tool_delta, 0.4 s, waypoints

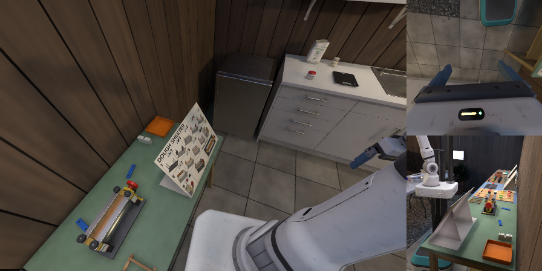R 556 449 243, 0 100 0, -98 0 20, 110. Base. Camera 810, 0 76 65, 100 0 0

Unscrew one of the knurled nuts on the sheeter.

R501500500500500500500 B532497648
